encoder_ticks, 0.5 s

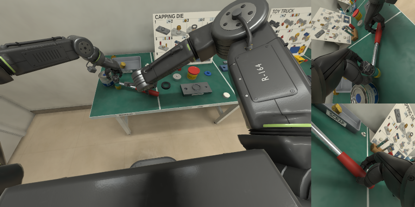R joints 109 8 -128 104 65 -69 125, 514 -21 31, 0 0 -100, 94 -35 0, 23, tips 12 21 104, 20 56 105, 5 56 105, -9 36 47, -18 35 42. L joints 103 41 -111 88 109 -49 -30, 578 152 96, 5 17 -98, -39 91 13, 27, tips 13 -12 105, 13 -66 106, 5 -37 62, -8 -34 56, -17 -33 50. Torso joints 584. Base. Camera 123 -8 491, 54 -7 -84, -13 -99 0
3291,2140,594,3230,2786,1259,3468,23,12,21,104,20,56,105,5,56,105,-9,36,47,-18,35,42,3222,2518,782,3051,3285,1490,1710,27,13,-12,105,13,-66,106,5,-37,62,-8,-34,56,-17,-33,50,584,0,0,2048

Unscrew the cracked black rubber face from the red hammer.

3285,2137,591,3225,2781,1260,3472,8,16,38,99,19,48,102,5,49,103,-9,36,46,-18,35,42,3139,2401,874,2786,3489,1181,1134,27,13,-11,105,13,-66,106,5,-37,61,-8,-34,55,-18,-33,50,587,0,0,2048
